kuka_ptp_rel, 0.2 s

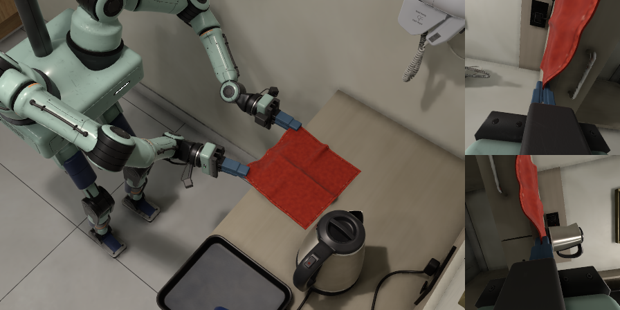R joints -3 100 21 86 -15 -90 -132, 485 138 741, 97 26 1, -1 0 100, 2. L joints 81 99 60 95 -70 -39 -139, 511 349 744, 100 5 1, 1 0 -100, 3. Torso joints 338. Camera 932 -487 2010, -33 43 -84, 78 62 0

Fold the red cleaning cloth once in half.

R: PTP_REL {A1 0.17, A2 -0.66, A3 0.17, A4 0.67, A5 0.44, A6 0.47, A7 -0.23}
R: GRIP(0.0)
L: PTP_REL {A1 0.03, A2 -0.45, A3 0.07, A4 0.70, A5 1.51, A6 0.19, A7 -1.24}
L: GRIP(0.0)
